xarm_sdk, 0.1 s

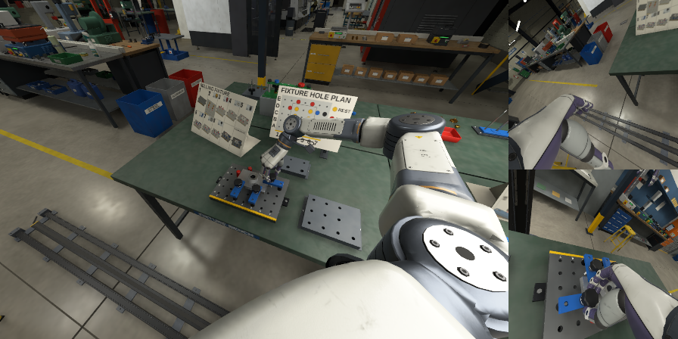R 504 -323 955, -1 -1 -100, -8 100 -1, 27, tips 14 25 124, 24 68 125, 6 66 124, -10 40 59, -21 40 53. L 412 463 1216, 0 0 -100, -100 0 0, 96, tips 15 12 123, 21 -106 124, 4 -106 125, -13 -107 122, -28 -104 102. Base. Head -28 47. Camera 121 -38 1493, 61 -32 -73, -47 -88 0
right.set_servo_cartesian([503.9, -323.1, 954.5, -179.4, -0.4, -175.2])
right.set_gripper_position(235)
right.move_thumb(13.8, 25.5, 123.9)
right.move_index(24.4, 67.9, 125.1)
right.move_middle(6.1, 66.2, 124.5)
right.move_ring(-9.9, 40.2, 58.9)
right.move_little(-21.5, 40.1, 53.3)
left.set_servo_cartesian([412.1, 463.4, 1216.2, -180.0, 0.0, -90.0])
left.set_gripper_position(850)
left.move_thumb(15.0, 12.0, 123.1)
left.move_index(21.1, -105.7, 124.2)
left.move_middle(4.0, -106.2, 125.3)
left.move_ring(-12.6, -106.9, 121.5)
left.move_little(-28.2, -104.4, 102.2)
base.move(0.0, 0.0, 0.0)
head.move(-27.8, 46.6)

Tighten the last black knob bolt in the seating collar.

right.set_servo_cartesian([503.5, -321.6, 954.5, -179.9, -0.3, -203.7])
right.set_gripper_position(102)
right.move_thumb(18.9, 55.5, 112.9)
right.move_index(21.4, 52.9, 120.1)
right.move_middle(5.1, 53.2, 119.5)
right.move_ring(-10.0, 41.0, 57.4)
right.move_little(-21.5, 41.1, 51.3)
left.set_servo_cartesian([412.3, 464.0, 1216.2, -180.0, 0.0, -90.0])
